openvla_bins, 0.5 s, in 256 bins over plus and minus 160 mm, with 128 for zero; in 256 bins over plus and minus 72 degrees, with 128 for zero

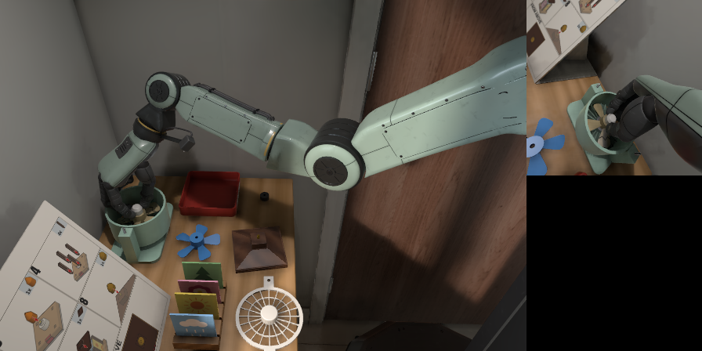R -274 66 833, 1 75 66, -86 34 -39, 14, tips 16 38 149, 32 71 151, 9 71 150, -14 51 69. Base. Camera 1426, 0 -76 -65

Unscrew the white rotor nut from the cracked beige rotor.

128 128 128 128 129 129 53 124 119 129 129 139 129 128 134 129 128 128 129 128 128 128
